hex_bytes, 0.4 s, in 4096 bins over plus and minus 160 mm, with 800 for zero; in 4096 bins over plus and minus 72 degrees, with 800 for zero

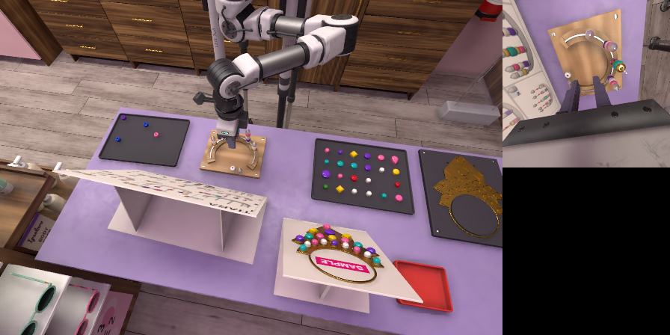R -61 612 439, 0 100 0, 18 0 98, 26. Base. Camera 714, -1 87 49, 100 1 0

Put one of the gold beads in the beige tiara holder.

85CAC27E78067FF801C49800800800
